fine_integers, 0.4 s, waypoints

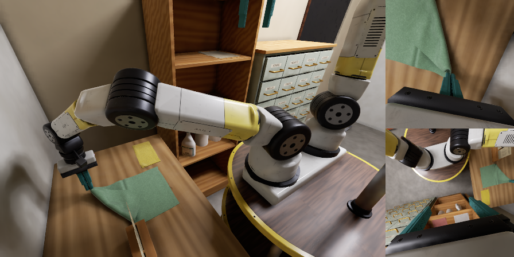R 355 30 1358, 0 0 -100, 0 100 0, 110. L 453 699 806, -1 0 -100, -8 100 0, 2. Camera -147 581 1363, 73 -44 -53, -51 -86 1
35486,3011,135849,-1,31404,9,11000,45279,69878,80595,1189,-31289,55,235

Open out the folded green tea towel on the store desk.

35475,2987,135853,1,31400,14,11000,45256,71395,77357,1349,-31354,-49,307
